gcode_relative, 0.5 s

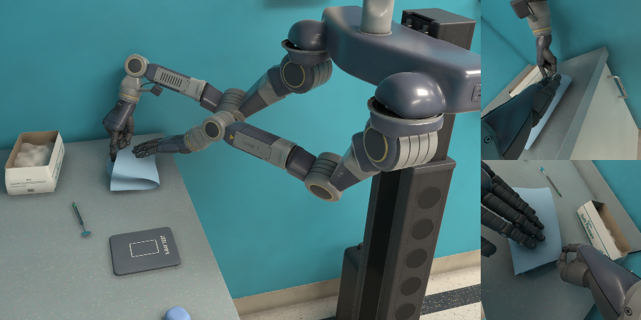R 515 -486 901, -14 -9 -99, 82 55 -17, 0, tips 33 78 94, 29 109 122, 5 40 64, -10 38 59, -22 38 55. L 415 -346 888, 20 -19 -96, -72 64 -27, 30, tips 56 -104 74, 27 -144 97, 5 -153 102, -18 -144 98, -39 -121 88. Camera 604 929 1584, -26 -85 -46, -96 29 1

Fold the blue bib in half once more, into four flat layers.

T2 G91 G1 X-46.1 Y-28.7 Z-13.6 A0.0 B-0.3 C14.8 S29.5
